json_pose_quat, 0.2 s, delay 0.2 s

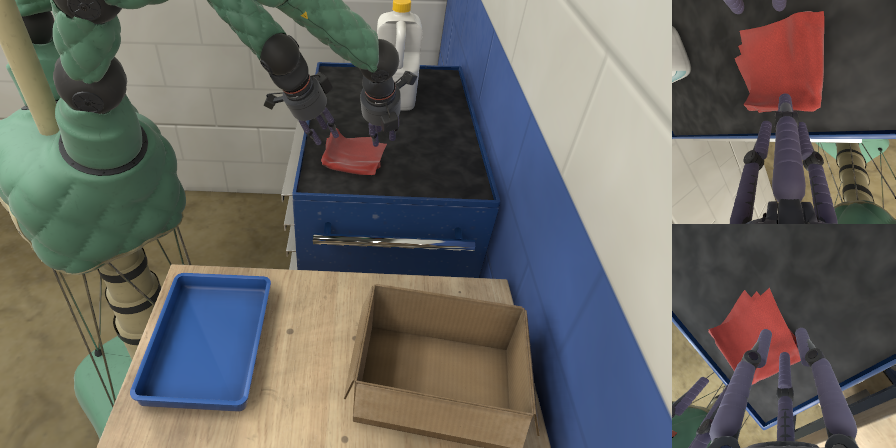R 551 -413 1045, 35 22 -91, 58 -82 2, 33. L 460 -316 1043, 45 -2 -89, -50 -83 -23, 37. Camera -200 -1089 1677, 50 55 -67, 75 -67 0
{"right": {"position": [0.551, -0.413, 1.045], "rotation": [0.053, -0.931, -0.298, -0.204], "gripper": 0.033}, "left": {"position": [0.460, -0.316, 1.043], "rotation": [0.058, -0.931, 0.283, -0.223], "gripper": 0.037}}

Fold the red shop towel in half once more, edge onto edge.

{"right": {"position": [0.597, -0.375, 1.038], "rotation": [0.068, -0.974, -0.193, -0.095]}, "left": {"position": [0.519, -0.273, 1.035], "rotation": [-0.011, -0.886, 0.455, -0.089]}}
